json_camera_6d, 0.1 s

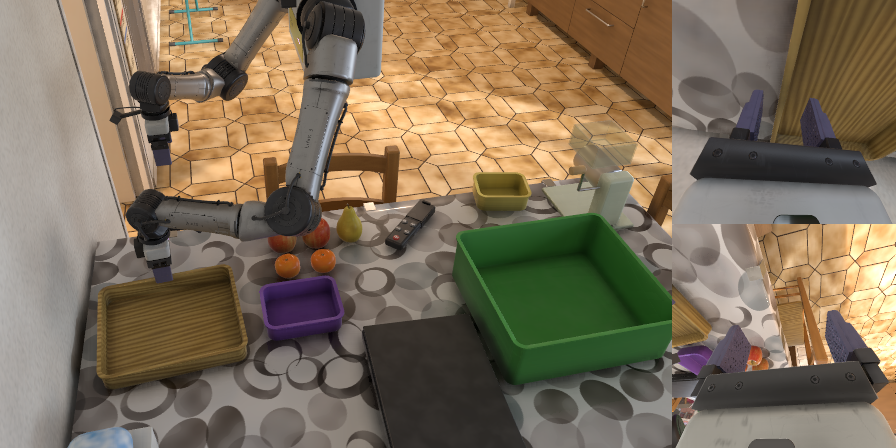R -441 -191 1575, 0 77 64, -20 -63 75, 94. L -406 105 1445, 0 77 64, 28 62 -74, 48. Camera 1083, 0 -77 -64
{"right": {"position": [-0.441, -0.191, 1.575], "rotation": [-0.980, 0.127, -0.151, -0.197, -0.628, 0.753], "gripper": 0.094}, "left": {"position": [-0.406, 0.105, 1.445], "rotation": [0.961, -0.177, 0.212, 0.277, 0.615, -0.738], "gripper": 0.048}}

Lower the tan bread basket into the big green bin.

{"right": {"position": [-0.441, -0.191, 1.575], "rotation": [-0.980, 0.127, -0.151, -0.197, -0.628, 0.753], "gripper": 0.094}, "left": {"position": [-0.406, 0.124, 1.461], "rotation": [0.961, -0.178, 0.212, 0.276, 0.616, -0.738], "gripper": 0.030}}
